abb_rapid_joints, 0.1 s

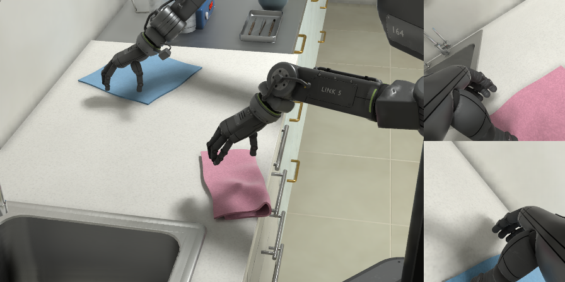R joints 92 70 -123 78 45 -29 73, 573 -540 38, 14 -7 -99, 88 -45 16, 66, tips 12 0 105, 18 79 105, 4 79 105, -10 79 102, -23 79 90. L joints 80 17 -94 91 50 -56 64, 555 -73 87, -2 -12 -99, -91 41 -3, 66, tips 12 0 105, 18 -79 105, 3 -79 105, -10 -79 102, -24 -80 90. Torso joints 801. Camera 1226 912 886, -45 -71 -54, -84 55 -2
T_ROB_R: MoveAbsJ [92.4,70.2,-123.0,78.2,44.9,-29.4,73.1], vmax, fine, tool0;
T_ROB_R: g_MoveTo 66.3;
T_ROB_R: Set_thumb [12.4,-0.3,104.6];
T_ROB_R: Set_index [17.7,78.6,105.0];
T_ROB_R: Set_middle [3.6,78.6,105.2];
T_ROB_R: Set_ring [-10.2,79.0,102.0];
T_ROB_R: Set_little [-23.1,79.2,90.1];
T_ROB_L: MoveAbsJ [80.3,17.0,-94.1,90.5,49.7,-55.5,63.9], vmax, fine, tool0;
T_ROB_L: g_MoveTo 65.9;
T_ROB_L: Set_thumb [12.2,-0.2,104.7];
T_ROB_L: Set_index [17.8,-78.6,105.3];
T_ROB_L: Set_middle [3.3,-78.8,105.0];
T_ROB_L: Set_ring [-10.3,-79.2,102.2];
T_ROB_L: Set_little [-23.7,-79.9,89.9];
Set_torso [801.0];

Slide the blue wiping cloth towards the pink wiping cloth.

T_ROB_R: MoveAbsJ [91.3,69.6,-122.8,77.7,43.9,-28.8,74.5], vmax, fine, tool0;
T_ROB_R: g_MoveTo 66.4;
T_ROB_R: Set_thumb [12.5,0.5,104.5];
T_ROB_R: Set_index [17.7,78.8,104.9];
T_ROB_R: Set_middle [3.7,78.7,105.2];
T_ROB_R: Set_ring [-10.2,78.8,101.7];
T_ROB_R: Set_little [-23.3,80.3,89.7];
T_ROB_L: Set_thumb [12.3,-0.3,104.7];
T_ROB_L: Set_index [17.8,-78.8,105.2];
T_ROB_L: Set_middle [3.4,-79.0,105.0];
T_ROB_L: Set_ring [-10.3,-79.4,102.1];
T_ROB_L: Set_little [-23.7,-80.1,89.9];
